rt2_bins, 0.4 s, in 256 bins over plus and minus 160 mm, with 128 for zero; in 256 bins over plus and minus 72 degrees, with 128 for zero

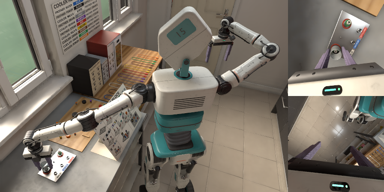R 330 -344 417, 0 0 -100, 0 100 0, 128. L -75 800 54, 0 0 -100, -4 -100 0, 50. Base. Camera -815 407 1156, 74 -16 -65, -19 -98 3

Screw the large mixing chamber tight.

0 128 128 128 128 128 128 0 128 129 128 128 128 211 156 128 128 128
